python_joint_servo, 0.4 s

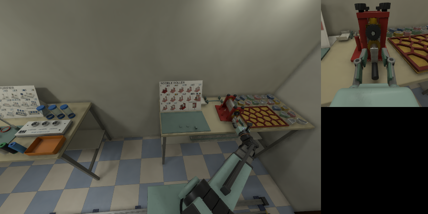R joints 58 70 69 69 103 -48 66, 573 -524 71, 98 -20 -7, -20 -98 2, 38. Torso joints 605. Base. Camera 37 165 791, 72 -5 -69, -6 -100 0
arm.servo_j([1.009, 1.230, 0.069, 0.069, 1.794, -0.829, 1.154])
arm.gripper.move(0.038)
torso.move(0.605)
base.move(0.000, 0.000, 0.000)

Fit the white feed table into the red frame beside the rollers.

arm.servo_j([1.021, 1.227, 0.067, 0.067, 1.790, -0.841, 1.154])
